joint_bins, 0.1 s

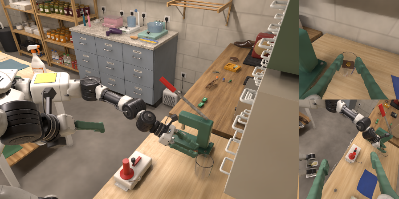R joints 154 55 -55 125 -84 34 -88, 453 -189 397, 35 58 -74, 93 -13 34, 124. L joints 120 1 -89 56 -24 -23 -84, 896 -118 140, 77 -48 -42, -53 -85 0, 35. Torso joints 348. Camera 544 -725 873, 19 80 -57, 97 -23 0

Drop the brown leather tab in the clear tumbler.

128 128 128 128 128 128 128 255 128 117 127 107 130 138 124 68 128
